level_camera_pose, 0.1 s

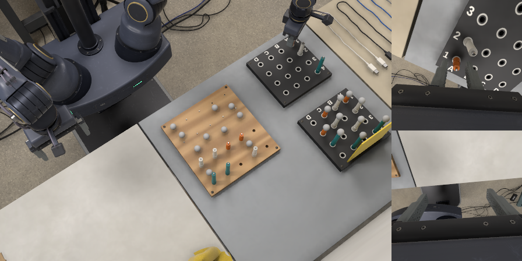R -381 1003 411, 0 100 0, -83 0 -56, 110. L 264 1210 855, 0 100 0, -50 0 -86, 32. Base. Camera 2063, -4 92 40, 100 5 0
R405751353500600500417500444110 L566803464500600500450500414032 B500500500

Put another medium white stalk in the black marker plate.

L566796462500600500450500414032
